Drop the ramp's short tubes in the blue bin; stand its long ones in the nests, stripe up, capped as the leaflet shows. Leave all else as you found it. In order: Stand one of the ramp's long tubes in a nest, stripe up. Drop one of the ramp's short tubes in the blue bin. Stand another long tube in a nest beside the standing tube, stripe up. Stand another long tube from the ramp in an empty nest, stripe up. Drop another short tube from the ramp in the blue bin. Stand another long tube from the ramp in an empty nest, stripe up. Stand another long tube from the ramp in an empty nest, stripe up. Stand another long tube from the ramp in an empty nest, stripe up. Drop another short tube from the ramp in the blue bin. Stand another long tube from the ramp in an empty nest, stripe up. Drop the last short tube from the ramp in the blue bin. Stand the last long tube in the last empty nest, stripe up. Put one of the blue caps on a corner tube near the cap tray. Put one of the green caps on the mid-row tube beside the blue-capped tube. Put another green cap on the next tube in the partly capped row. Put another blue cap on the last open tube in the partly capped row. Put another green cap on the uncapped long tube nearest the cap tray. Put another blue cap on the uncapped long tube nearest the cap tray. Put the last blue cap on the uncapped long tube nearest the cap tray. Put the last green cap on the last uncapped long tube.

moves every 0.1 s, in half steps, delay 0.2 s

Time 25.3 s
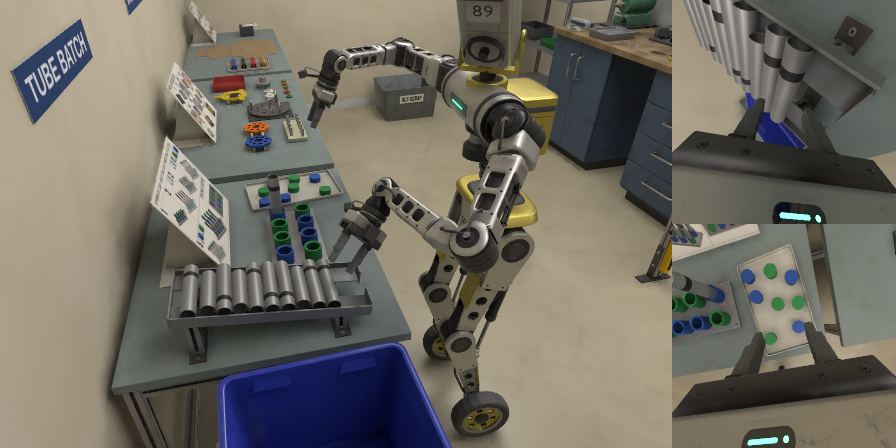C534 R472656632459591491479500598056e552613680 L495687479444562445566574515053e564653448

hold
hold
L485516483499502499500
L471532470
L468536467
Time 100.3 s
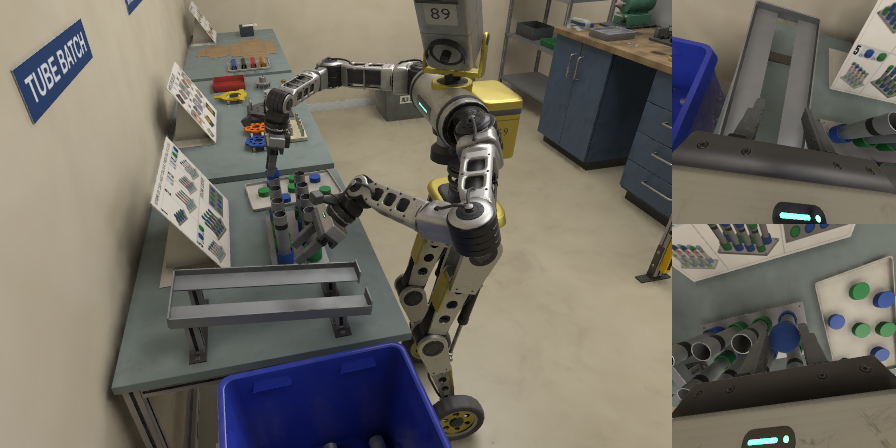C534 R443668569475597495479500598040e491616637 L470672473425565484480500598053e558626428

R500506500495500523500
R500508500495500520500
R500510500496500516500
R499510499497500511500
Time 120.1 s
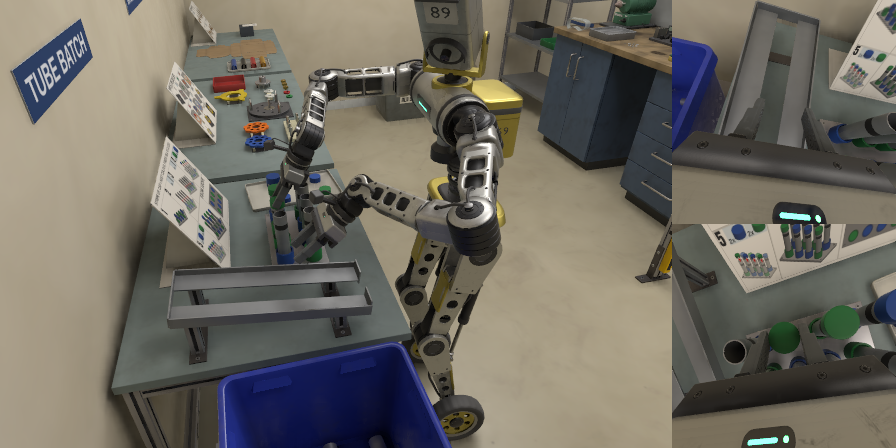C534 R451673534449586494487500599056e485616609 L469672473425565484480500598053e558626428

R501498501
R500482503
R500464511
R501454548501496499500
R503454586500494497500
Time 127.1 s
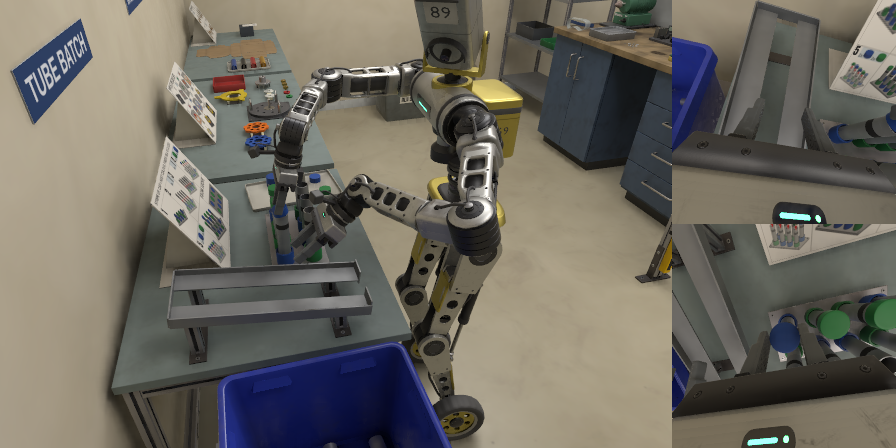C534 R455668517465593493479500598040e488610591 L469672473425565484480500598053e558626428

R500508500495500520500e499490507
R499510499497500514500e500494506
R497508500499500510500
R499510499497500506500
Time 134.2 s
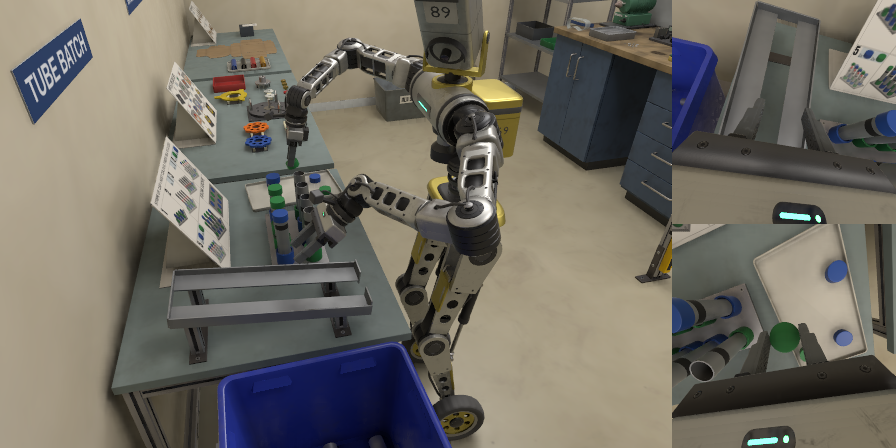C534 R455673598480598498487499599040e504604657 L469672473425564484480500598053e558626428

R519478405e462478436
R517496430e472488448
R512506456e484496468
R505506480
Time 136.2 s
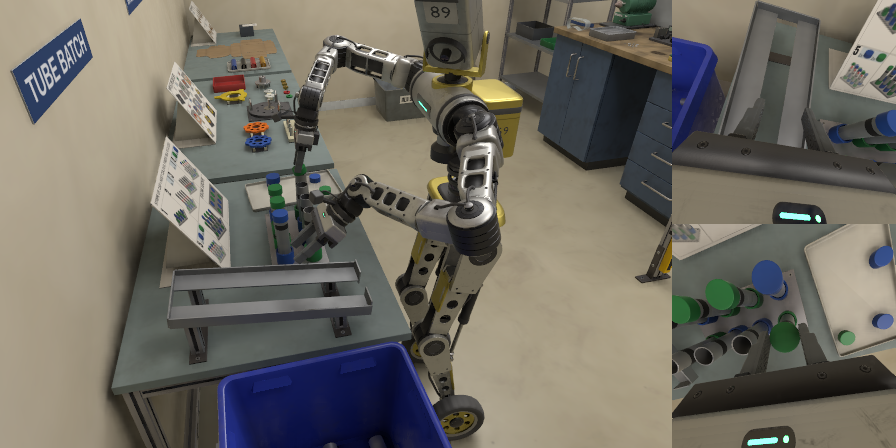C534 R464668574468595496488500599040e496600645 L469672473425565484480500598053e558626428

R500508500498500523500
R499508499496500521500
R499508499497500514500
R499510501499498510500
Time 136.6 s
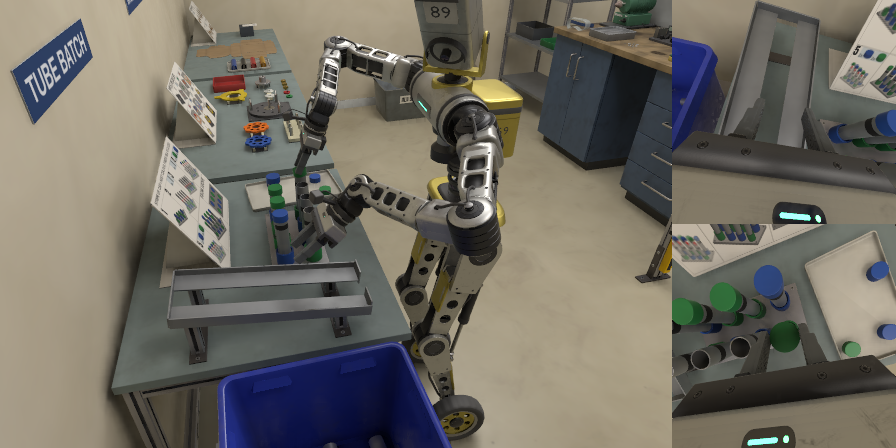C534 R464669574453588494488500599040e496602646 L469672473425565484480500598053e558626428

R497510500e498500496
R500510500500500503500
R500510500
R500512500
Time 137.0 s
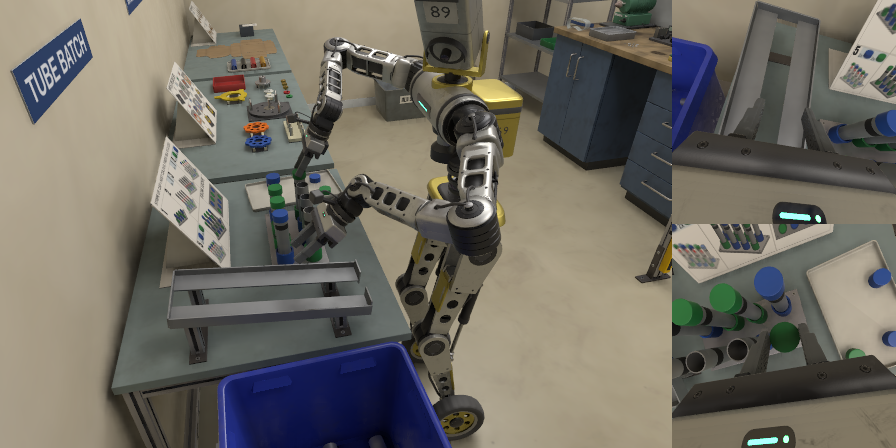C534 R463672574450586494487500599040e496602646 L469672473425565484480500598053e558626428

R501516501
R503520500
R503524500
R501528501
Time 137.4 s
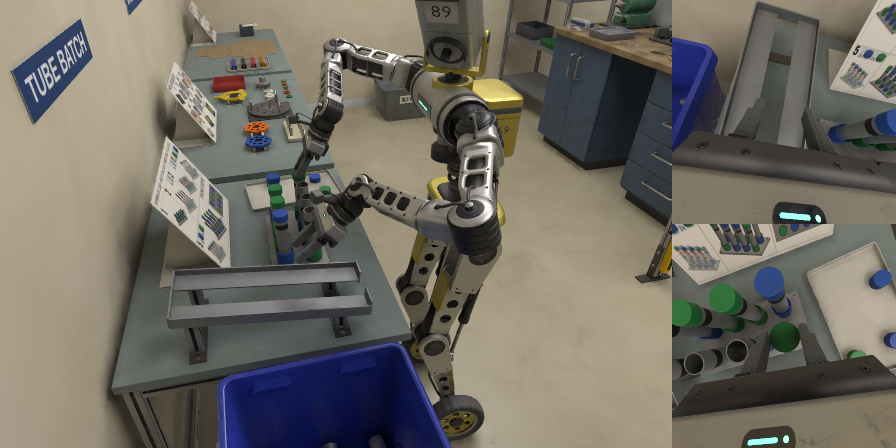C534 R463672574448585494488500599040e496603646 L470672473425564484480500598053e558626428

R501502501500500497500
hold
R497502500500500497500
hold
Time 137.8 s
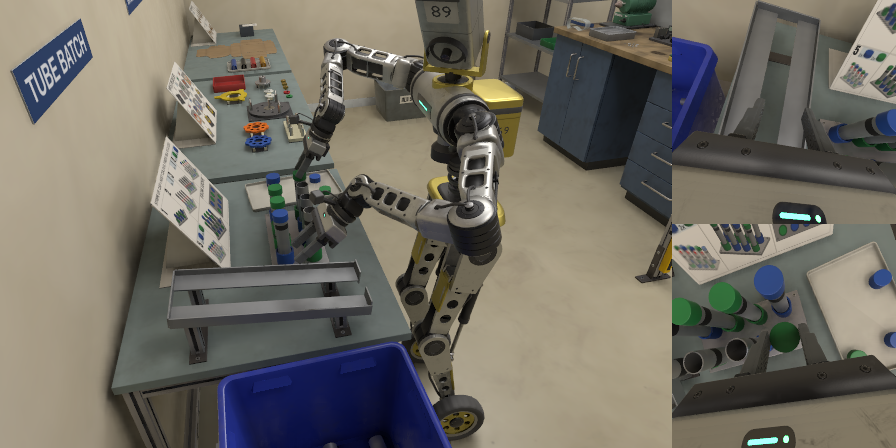C534 R463672574449586494487500599040e496603646 L469672473425565484480500598053e558626428

hold
hold
R501502501500500497516
hold
R500500500
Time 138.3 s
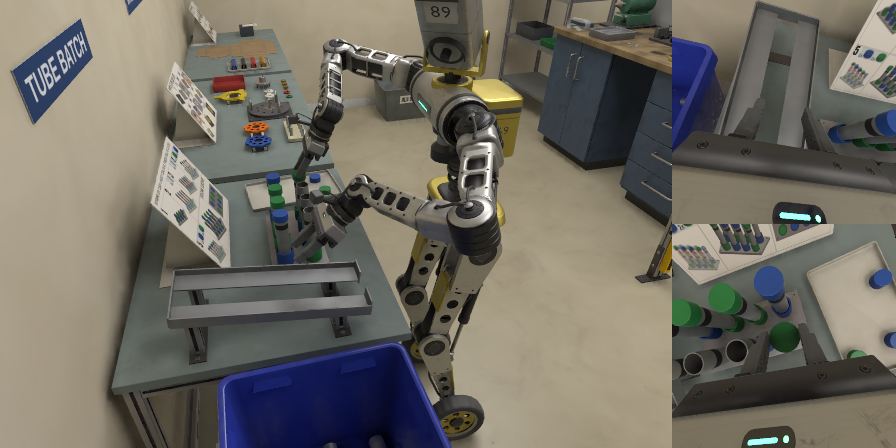C534 R463672574449586494488500599041e496603646 L469672473425565484480500598053e558626428

hold
R499488501
R497470503
R481466523
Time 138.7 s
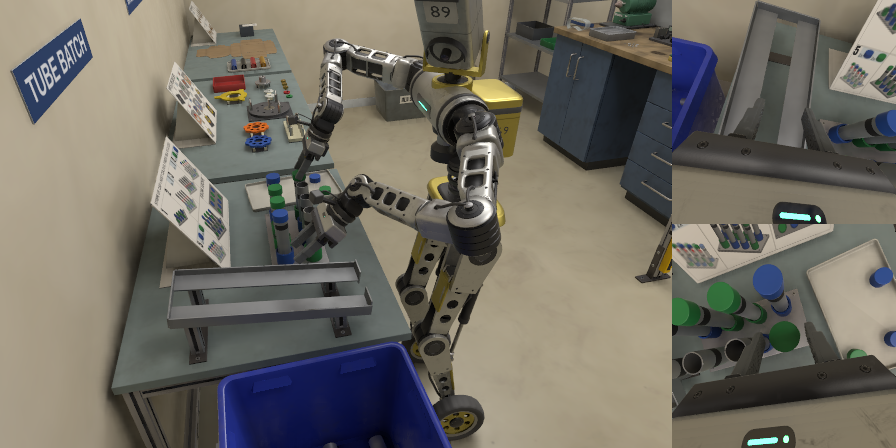C534 R463672574450586494488500599056e496603647 L469672473425565484480500598053e558626428

R455478559
R438504588499496499500e547508564
R440538600500494497500e548522563
R446560603501494499500e545530554
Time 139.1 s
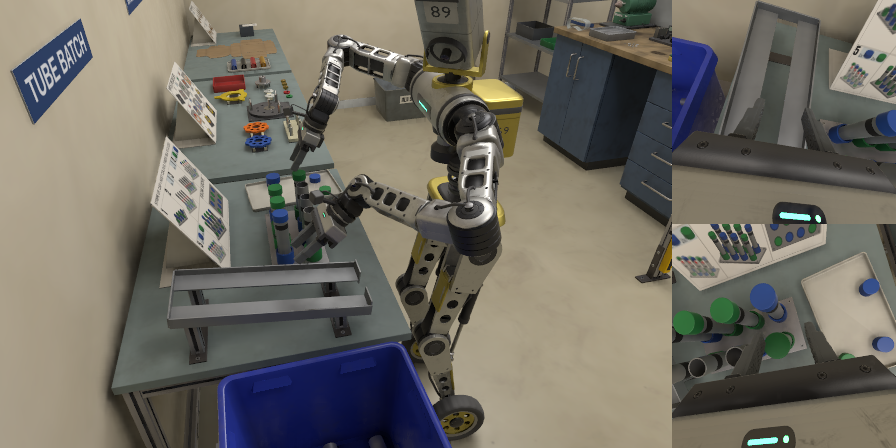C534 R456666583450586493487500599056e503602656 L469672473425565485480500598053e558626428

R453574602500494500500e541534544
R454576600500494500500e535532536
R456578601500494500500e525530523
R456576599500496500500e514522511
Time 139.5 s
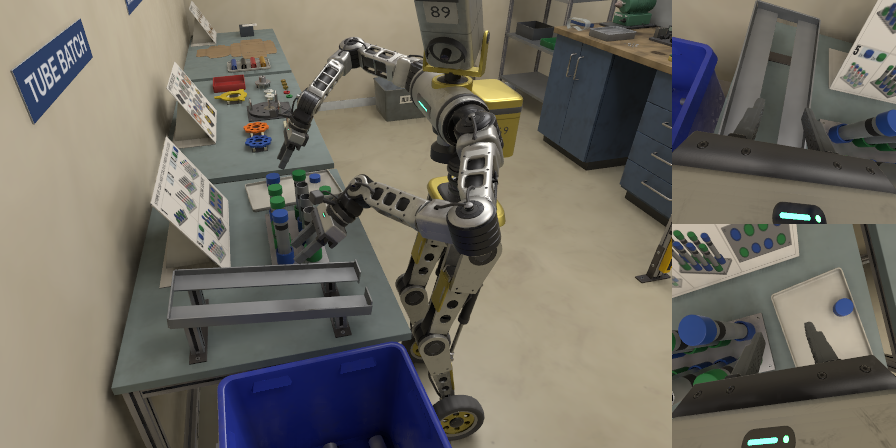C534 R445680605452587491482501598056e512609666 L469672473425564484480500598053e558625428

R454570594e502524504
R459554577500498500500e499522499
R474538556e497514497
R485522530e497508497
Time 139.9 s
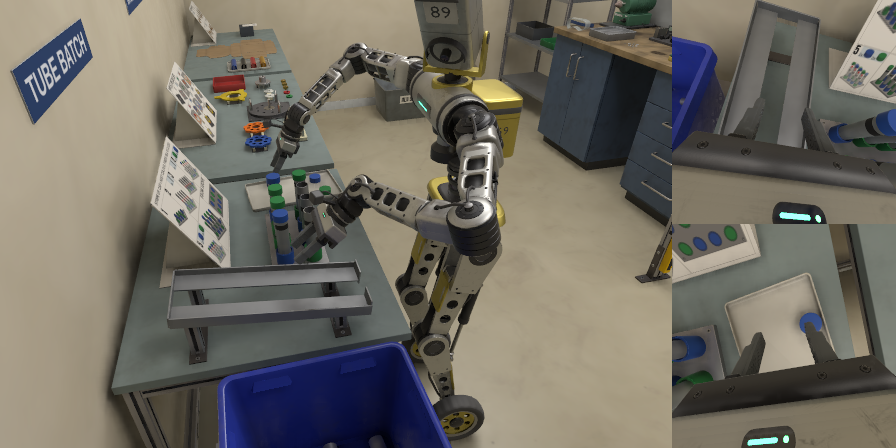C534 R434698628453587489479501598056e513614668 L469672473425565484480500598053e558626428

R495508511
hold
hold
R499520499501500501500
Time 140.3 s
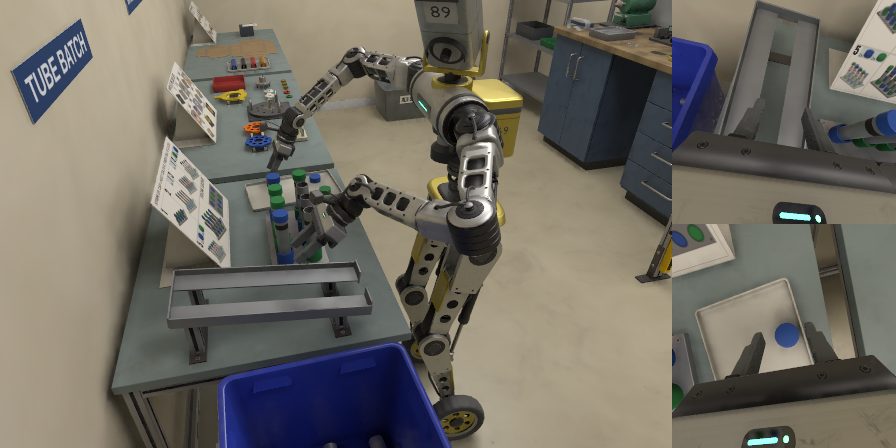C534 R432700633453587489479501598056e513616667 L469672473425565484480500598053e558626428

R497540497503500503500
R499542499
R500532500
R500520500
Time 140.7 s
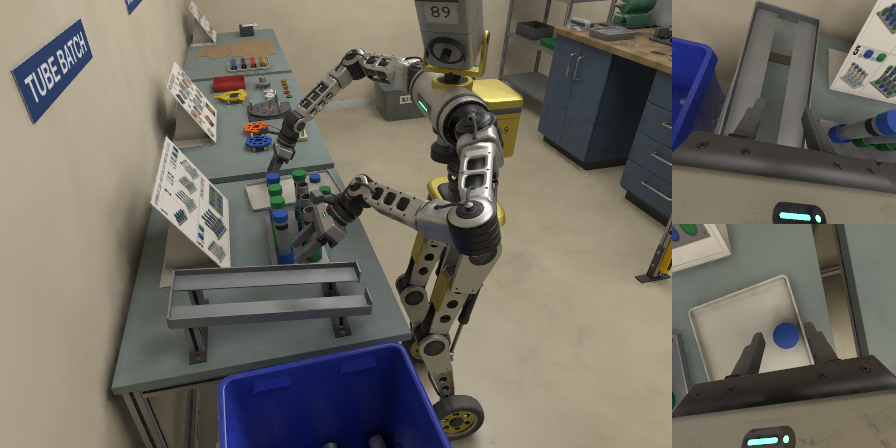C534 R431707632452587490479499598056e511618665 L469672473425565484480500598053e558626428

R500510500499502501460
R500502500499502501460
R500500500500500500460
hold
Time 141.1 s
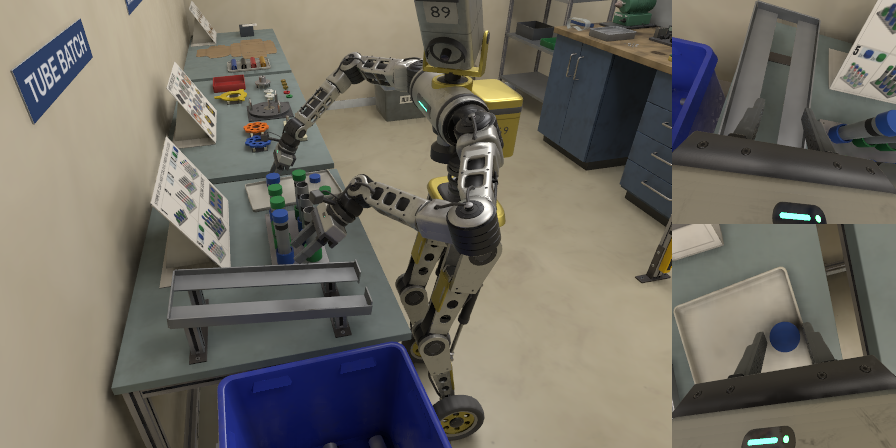C534 R431710632451587490480500598040e510620665 L469672473425565484480500598053e558626428

R500496500
R500482500
R501466493501500499500
R512446470503500491500e499470501
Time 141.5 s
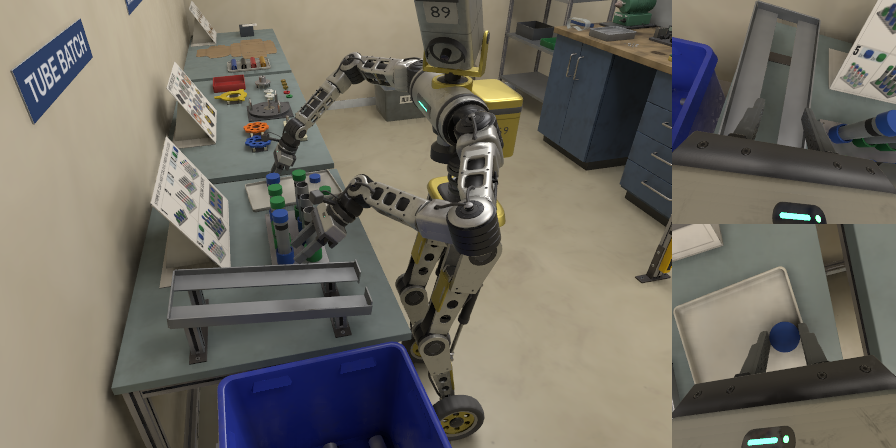C534 R432709632451587490479500598040e511619665 L469672473425565484480500598053e558626428

R523432441503500486500
R532428420504500482500
R538430409504500479500
R537428403504500482500e471462470
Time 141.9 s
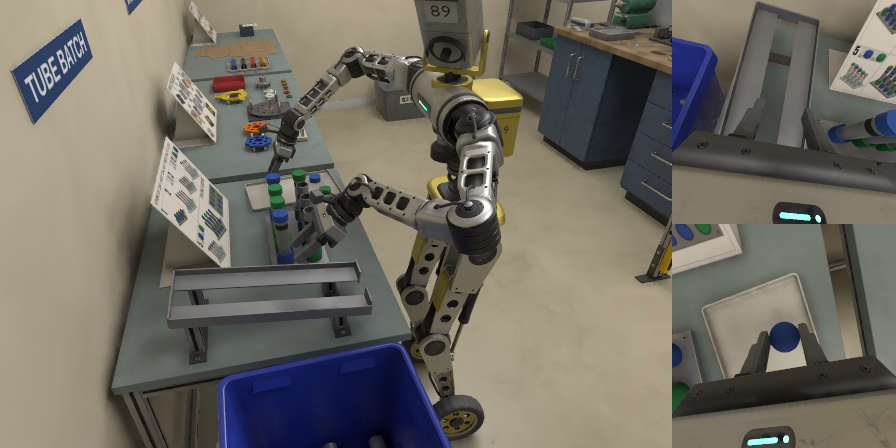C534 R436694621459591492479499598040e510612665 L469672473425564484480500598053e558626428

R537426403503500486500e468456461
R536426404501500490500
R535426406501500493500
R536428404501500496500
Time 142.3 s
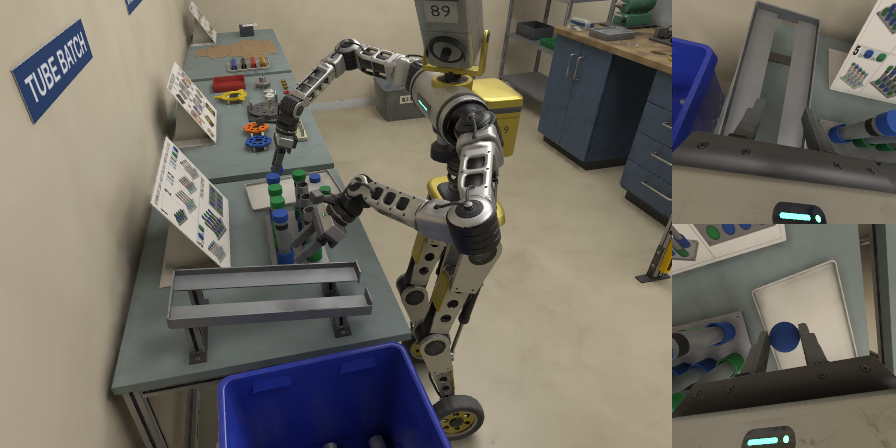C534 R443680602468595494479499598040e504604657 L469672473425565484480500598053e558626428

R539434402501500496500
R543450394501500493500e466462431
R546470391501500493500e464466419
R546492394501500493500e467482416
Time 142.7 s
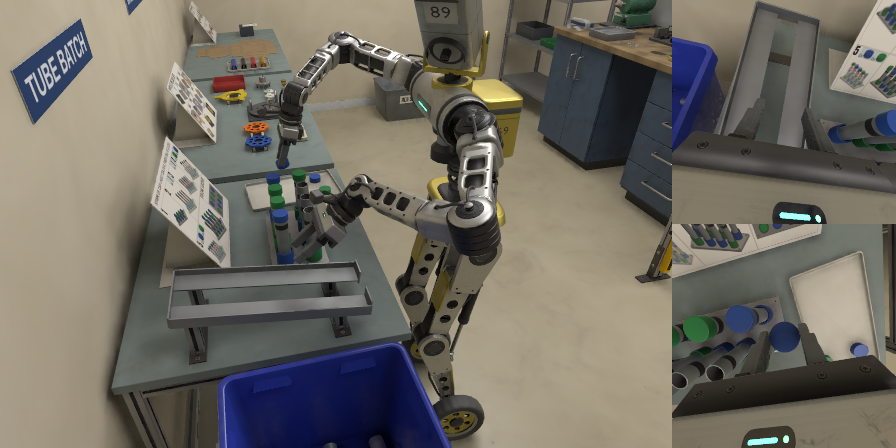C534 R452665581472596495480499598040e497596645 L469672473425565484480500598053e558626428

R545512404501500490500e471496420
R535518431500500492500
R520516459
R509510481500498497500
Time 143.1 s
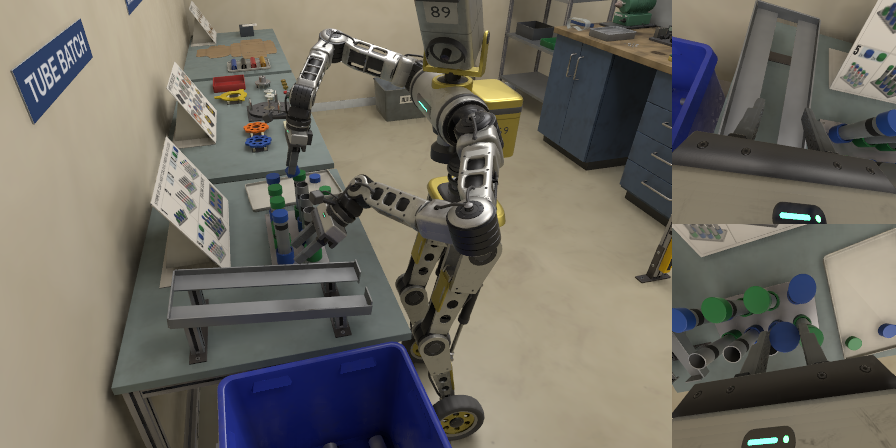C534 R462664559478598497480499598040e491593627 L469672473425565484480500598053e558626428

hold
hold
hold
hold
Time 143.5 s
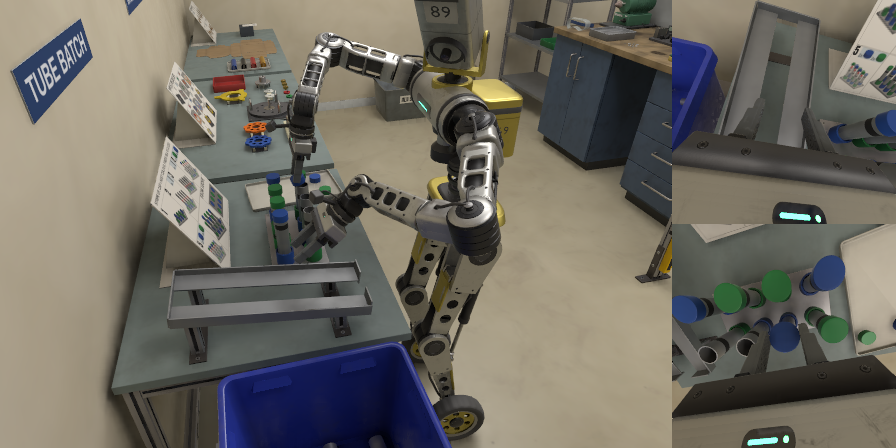C534 R464666555480598497479499598040e490594625 L469672473425565484480500598053e558626428

hold
R501504501499500501500
R503508503
R504510504
R506508503499500501500
R509502503
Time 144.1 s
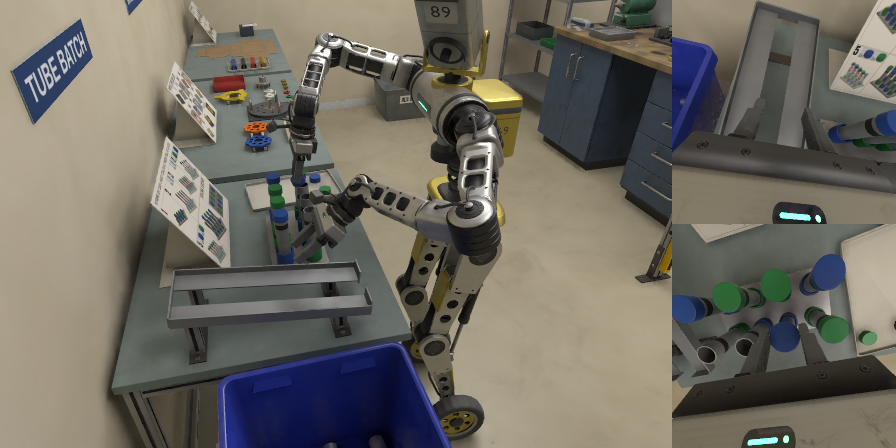C534 R464667555479598496479500598040e490595626 L469672473425565484480500598053e558626428

R511500503
R510500501500500503500
R510500501497500506500
R507502501496500513500
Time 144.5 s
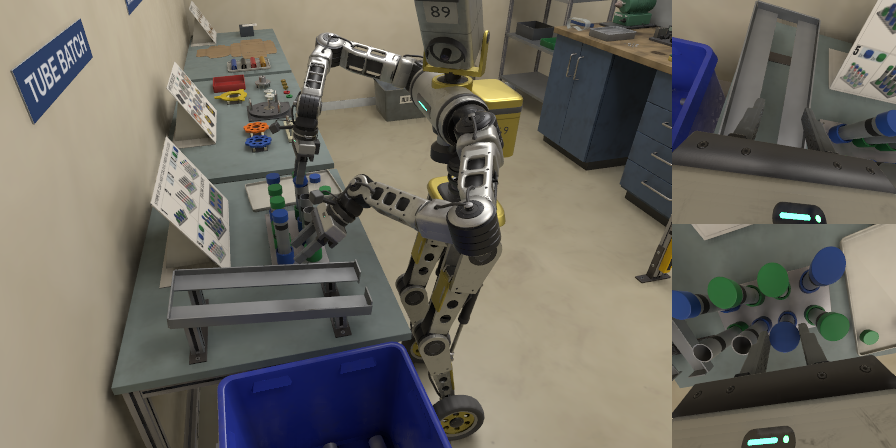C534 R466668556478598495479500598040e490595627 L469672473425565484480500598053e558626428

R504504501496500521500
R501504501496500524500
R500506500495500523500
R500508500496500521500
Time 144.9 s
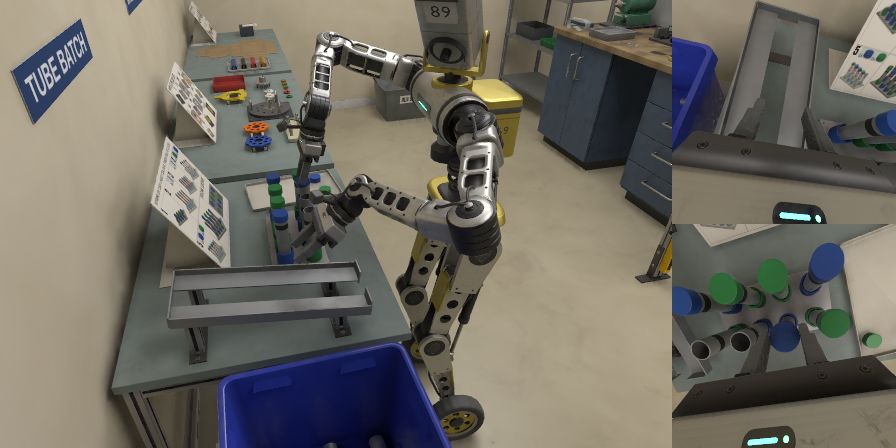C534 R467668556466594493479500598040e491594629 L469672473425565484480500598053e558626428

R500510500498500517500e498498496
R499510499497500511500e498498496
R499510499497500509500
R500510500
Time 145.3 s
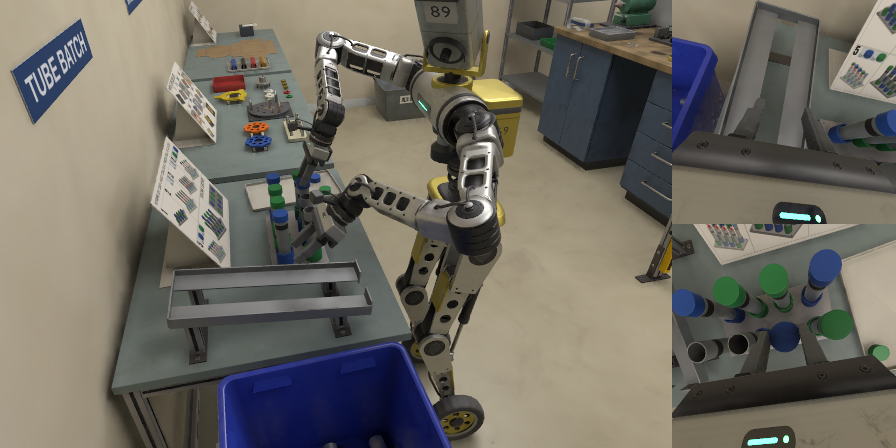C534 R467670556452587490479500598040e491594628 L469672473425564484480500598053e558626428

R500510500
R500512500
R500512500
R500518500
